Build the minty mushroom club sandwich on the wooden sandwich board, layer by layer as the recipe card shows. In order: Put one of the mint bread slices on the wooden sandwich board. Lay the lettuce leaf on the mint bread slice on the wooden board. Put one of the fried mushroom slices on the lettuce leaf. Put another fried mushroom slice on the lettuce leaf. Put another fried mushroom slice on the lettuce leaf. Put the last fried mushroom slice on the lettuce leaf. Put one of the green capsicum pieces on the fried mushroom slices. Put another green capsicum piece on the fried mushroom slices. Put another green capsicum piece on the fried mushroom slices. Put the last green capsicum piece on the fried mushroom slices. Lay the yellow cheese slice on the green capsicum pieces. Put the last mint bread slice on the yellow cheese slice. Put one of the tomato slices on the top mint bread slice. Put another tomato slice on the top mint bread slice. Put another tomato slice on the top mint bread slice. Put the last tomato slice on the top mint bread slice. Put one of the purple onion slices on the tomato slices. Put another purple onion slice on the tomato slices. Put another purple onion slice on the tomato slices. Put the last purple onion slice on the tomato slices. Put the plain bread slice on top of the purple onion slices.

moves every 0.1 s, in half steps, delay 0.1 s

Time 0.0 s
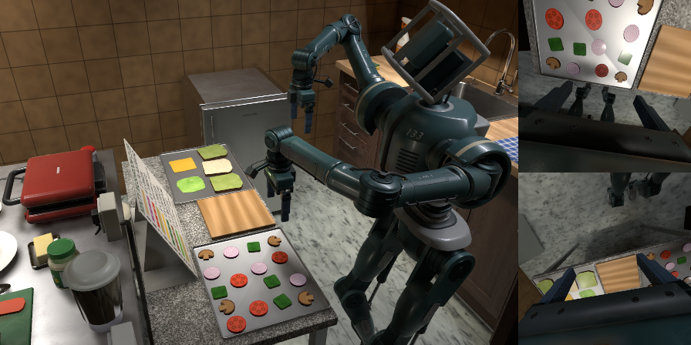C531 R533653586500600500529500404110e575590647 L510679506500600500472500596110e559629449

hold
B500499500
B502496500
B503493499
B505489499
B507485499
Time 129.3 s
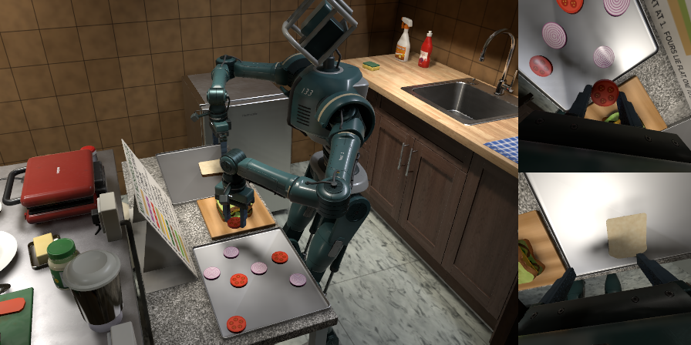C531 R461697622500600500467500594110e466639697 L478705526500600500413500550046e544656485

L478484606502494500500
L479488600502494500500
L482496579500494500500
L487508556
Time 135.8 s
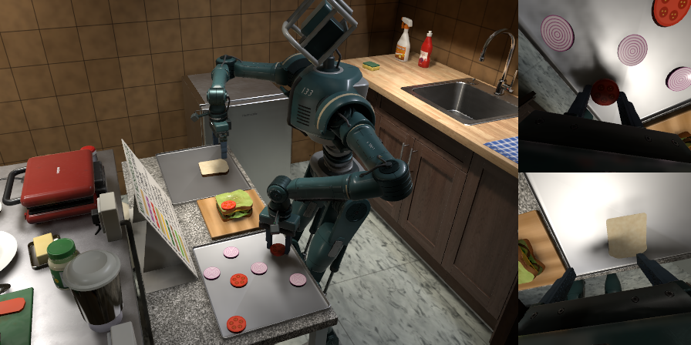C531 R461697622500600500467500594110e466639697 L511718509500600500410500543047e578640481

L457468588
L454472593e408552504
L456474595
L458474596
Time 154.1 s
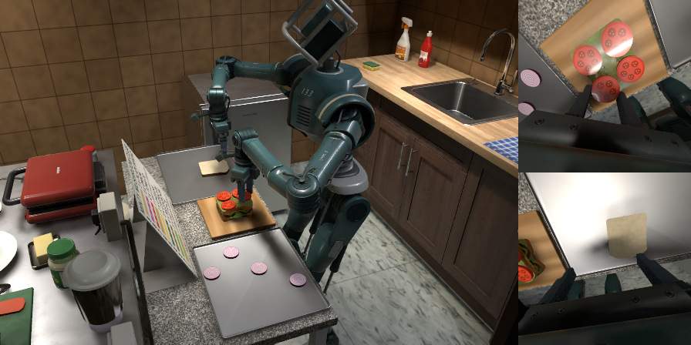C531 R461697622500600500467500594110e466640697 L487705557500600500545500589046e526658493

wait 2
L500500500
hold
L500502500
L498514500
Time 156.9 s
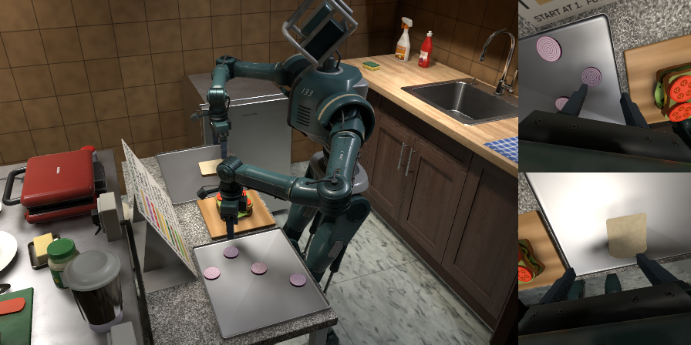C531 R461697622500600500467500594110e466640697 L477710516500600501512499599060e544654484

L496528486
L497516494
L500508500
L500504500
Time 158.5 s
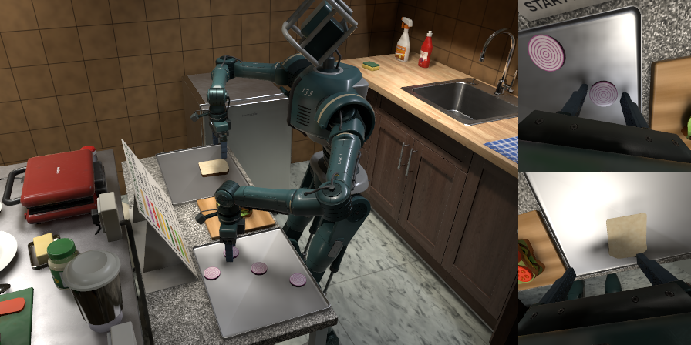C531 R461697622500600500467500594110e466640697 L476725511500600500508500600060e545658485

hold
hold
hold
hold
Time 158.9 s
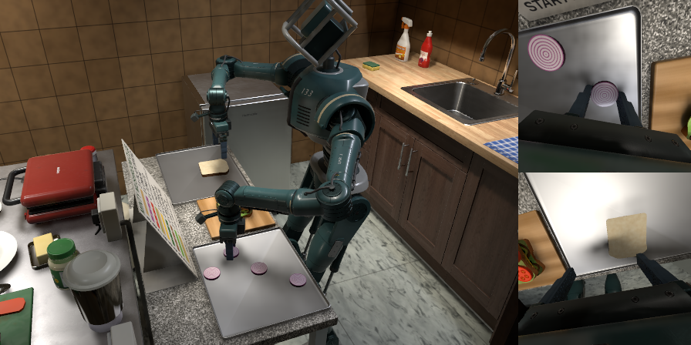C531 R461697622500600500467500594110e466640697 L476725511500600500508500600045e545658485

hold
L500490498
L500478498
L499466506500502500500
L498458518500504500500
L494448543500508500500e480484503
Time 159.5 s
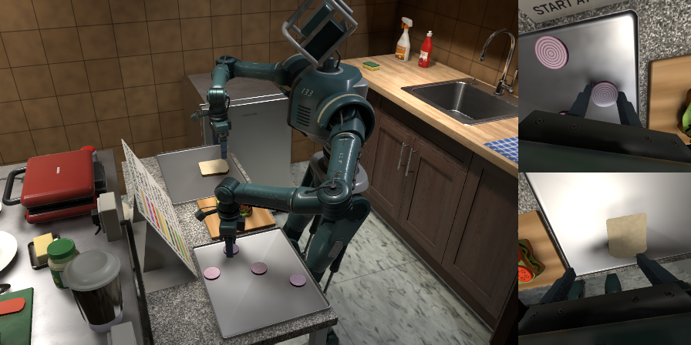C531 R461697622500600500467500594110e466640697 L476721511500600500508500600045e545657484

L491444570500514500500
L489444586500518500500
L490452592500518500500
L488460594500518500500
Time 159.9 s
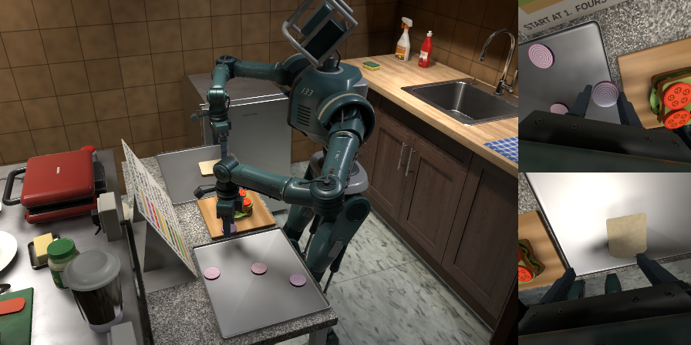C531 R461697622500600500467500594110e466639697 L474710524500600500517500599045e539655486

L486466595502518500500
L487472597502520498500
L487476597500520500500
L487484599500520500500
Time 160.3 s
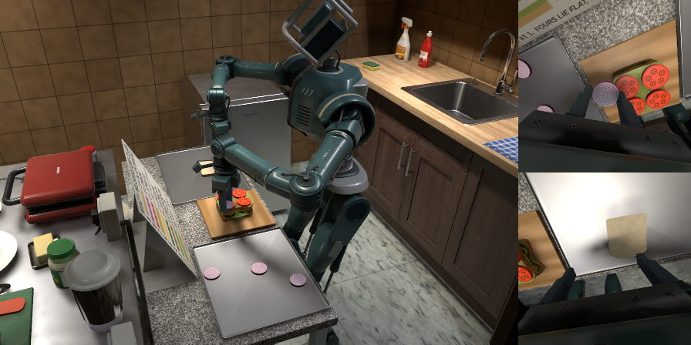C531 R461697622500600500467500594110e466639697 L471702544500600500530500595045e525655493

L486490595500518500500
L490504576500516500500
L495512551500510500500
L499514524
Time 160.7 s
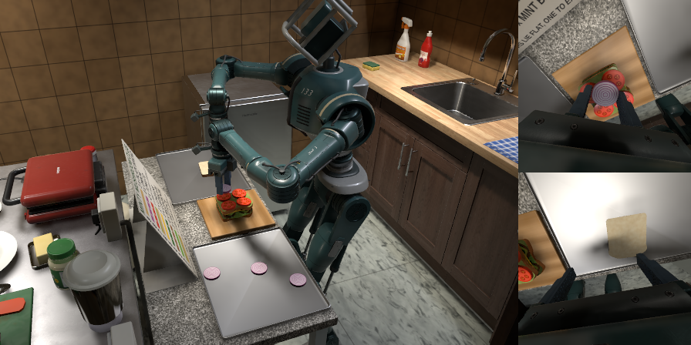C531 R461697622500600500467500594110e466639697 L469701563500600499543500590045e512657503

L501512506502502500500
L500510500
L500508498
hold
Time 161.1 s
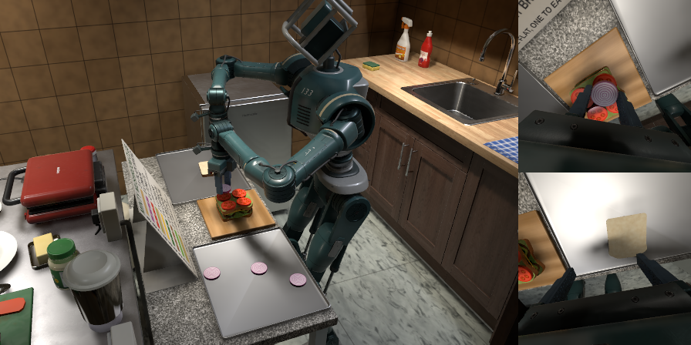C531 R461697622500600500467500594110e466639697 L468703566500600500545500589045e511658505

hold
hold
L500512500
L498526500
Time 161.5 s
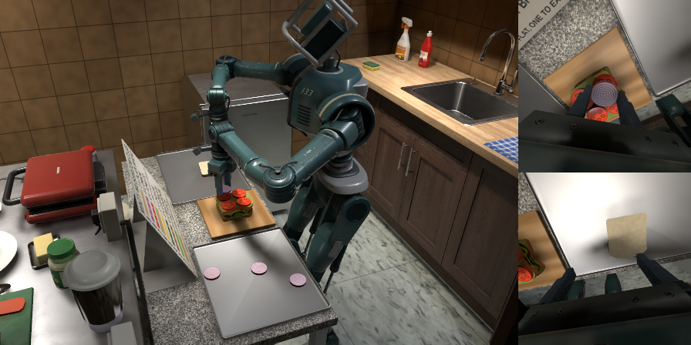C531 R461697622500600500467500594110e466639697 L468704566500600500545500589045e511658505

L498528500
L498520500500500500509
L500512500
hold
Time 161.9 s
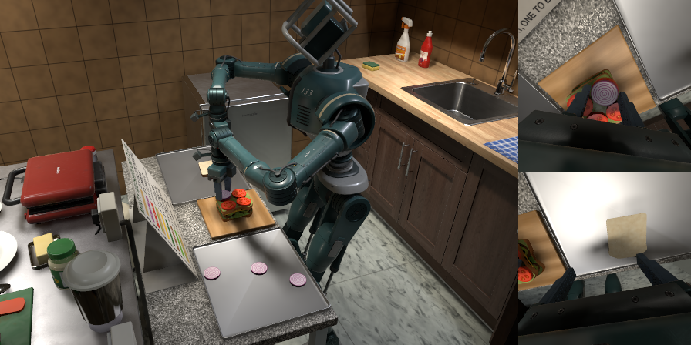C531 R461697622500600500467500594110e466639697 L468709566500600500545500589054e511660505

L500500500
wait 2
L500488500
L500478498
L508472481500496500500
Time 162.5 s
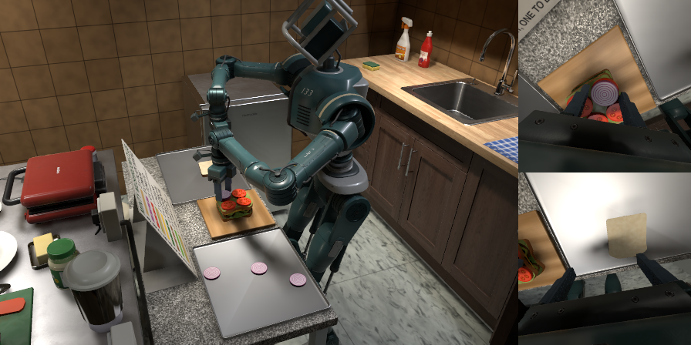C531 R461697622500600500467500594110e466639697 L468708566500600500545500589054e511660505

L519476459500490500506
L529484430500482500500
L534492409500478500500
L537498396500476500500
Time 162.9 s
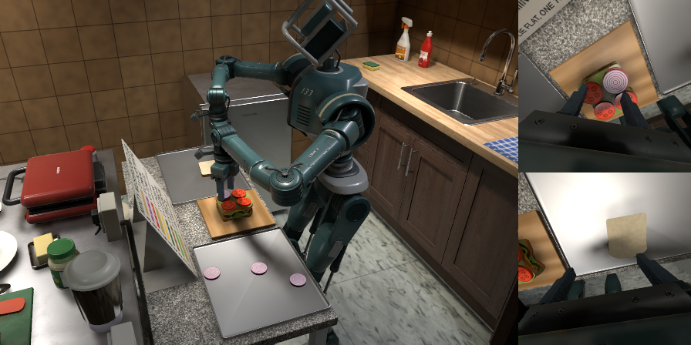C531 R461697622500600500467500594110e466639697 L471703558500600500538500592060e517657499

L538504392500476500500
L540508392500476500500
L541508396500476500500
L541512398500476498500
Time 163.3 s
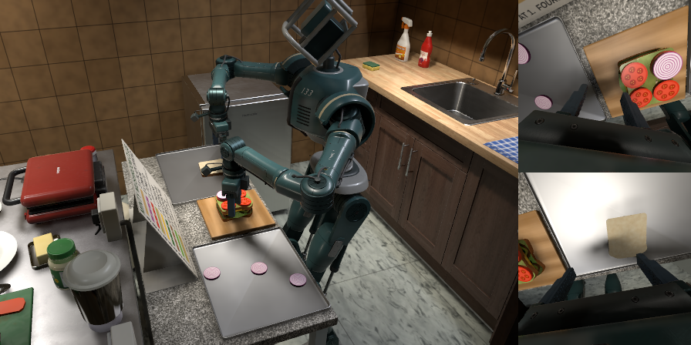C531 R461697622500600500467500594110e466639697 L480704536499600501522500598060e537654487

L541514400500478498500
L541516400498476500500
L541516400498476500500
L539520400500476500500
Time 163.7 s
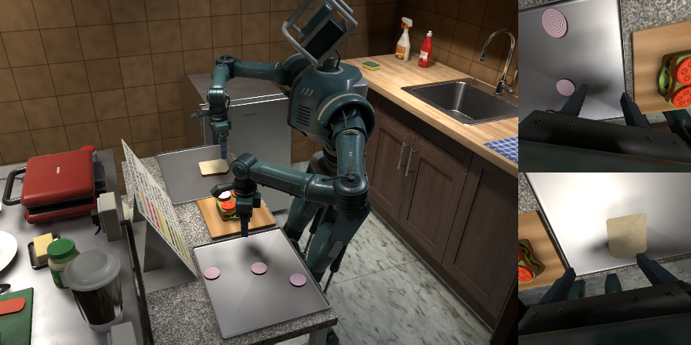C531 R461697622500600500467500594110e466639697 L489707515500600500505500600060e556649481

L536526406500478500500
L525532430500484500500
L515534458500492500500
L506528481
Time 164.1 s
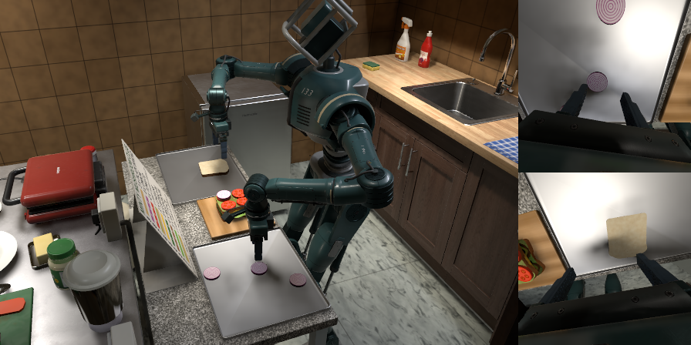C531 R461697622500600500467500594110e466639697 L496712496500600500489499599060e569645480

L501516494498498500500
L500508500
L500506502
hold
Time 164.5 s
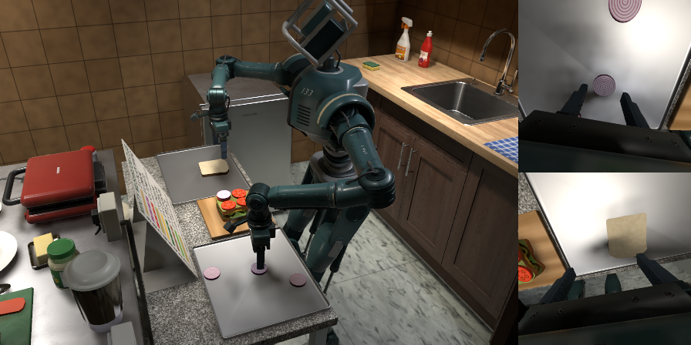C531 R461697622500600500467500594110e466639697 L497716494500600500488500599060e569645480

hold
hold
L500520500
L500540500
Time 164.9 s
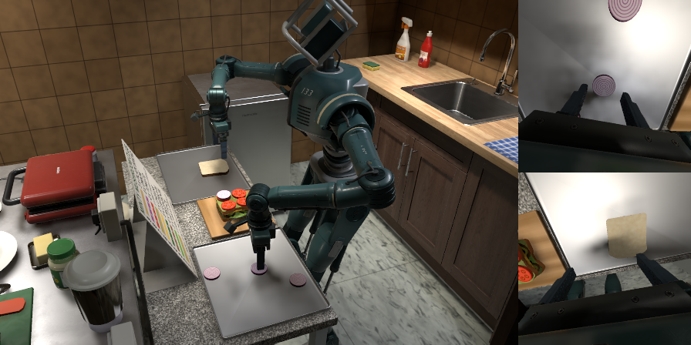C531 R461697622500600500467500594110e466639697 L497717494500600500488500599060e569645480

L502546498
L502536498
L500520500
hold
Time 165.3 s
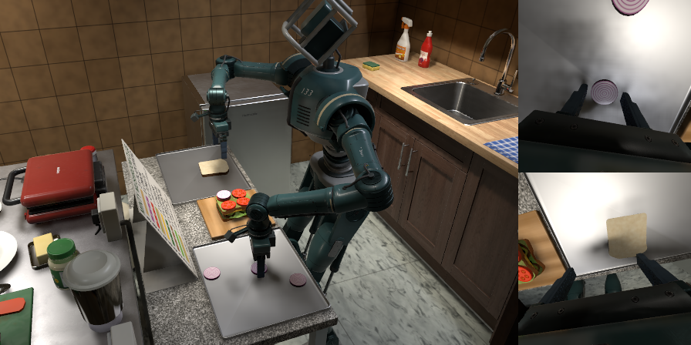C531 R461697622500600500467500594110e466639697 L497725493500600500488500599060e568647480

hold
L500502500500500500485
hold
hold
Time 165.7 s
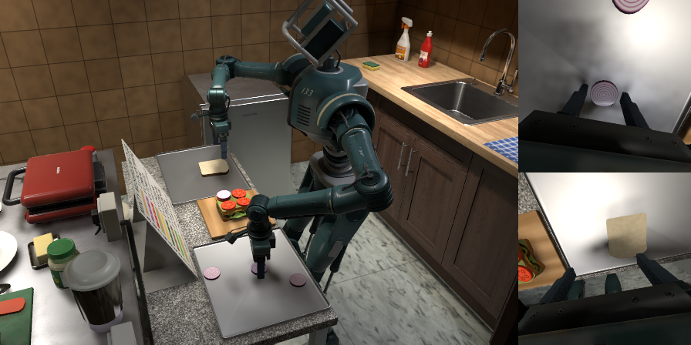C531 R461697622500600500467500594110e466639697 L497725494500600500488500599054e568648480

hold
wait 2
L500490500
L500478500
L495462511500504500500
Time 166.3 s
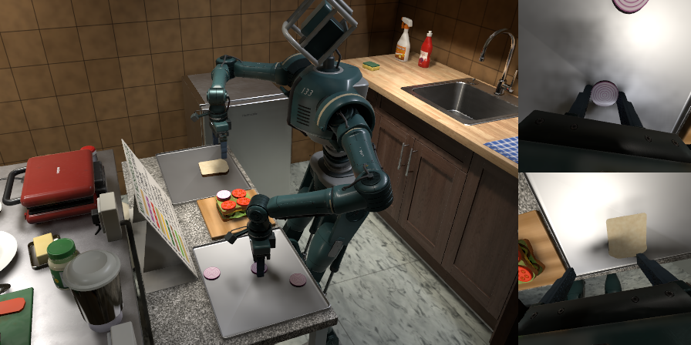C531 R461697622500600500467500594110e466639697 L497725494500600500488500599046e568648480

L494454531500508500500
L488452564500516500500
L484458591500524500500
L483464603500528500500e452512502
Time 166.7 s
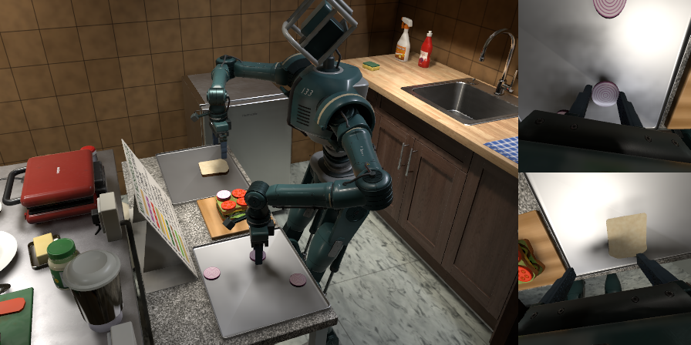C531 R461697622500600500467500594110e466639697 L496716500499600500494500600046e567647480

L484470605500528498500
L482470605500528498500
L480470606502528500500
L482468607502528500500
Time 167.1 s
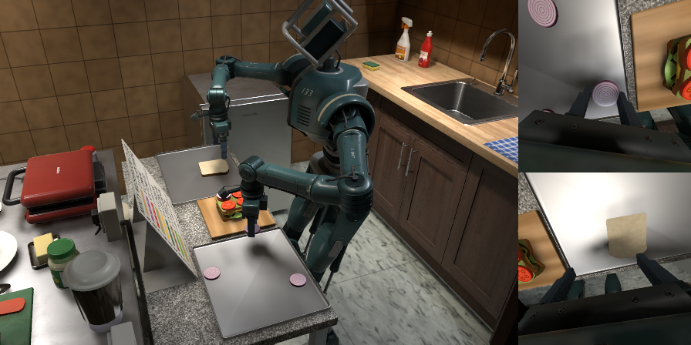C531 R461697622500600500467500594110e466640697 L492709522500600500514500599046e554650481

L484468607500528500500
L482470607500528500500
L481474603500526500500
L485490583500520500500
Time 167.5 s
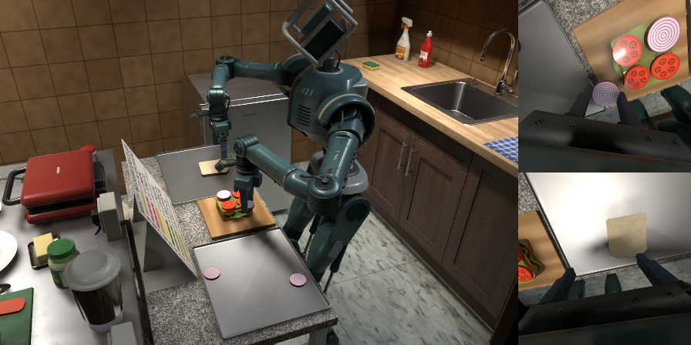C531 R461697622500600500467500594110e466640697 L488702544500600500534500594046e536655487

L489504558502514500500
L496512529502508500500
L499512510
L502510500
